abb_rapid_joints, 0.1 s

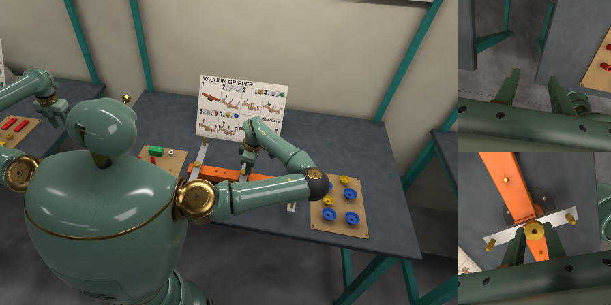R joints 115 76 -110 121 -119 102 -68, 391 -353 154, 0 1 -100, -99 16 0, 29. L joints 130 79 -110 115 143 -122 77, 390 402 243, 0 0 -100, -1 -100 0, 45. Torso joints 334. Base. Camera -360 -377 1019, 69 10 -72, 17 -99 3
T_ROB_R: MoveAbsJ [114.8,75.6,-110.2,121.2,-119.1,102.1,-68.1], vmax, fine, tool0;
T_ROB_R: g_MoveTo 28.9;
T_ROB_L: MoveAbsJ [129.8,79.2,-109.8,114.7,142.8,-122.1,76.7], vmax, fine, tool0;
T_ROB_L: g_MoveTo 44.7;
Set_torso [334.0];
Set_base [0.0,0.0,0.0];

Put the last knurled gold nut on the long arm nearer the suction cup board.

T_ROB_R: MoveAbsJ [117.1,80.1,-111.8,114.8,-120.7,104.9,-93.6], vmax, fine, tool0;
T_ROB_R: g_MoveTo 18.1;
T_ROB_L: MoveAbsJ [129.8,79.2,-109.8,114.7,142.8,-122.2,76.7], vmax, fine, tool0;
Set_base [-0.1,0.0,0.0];
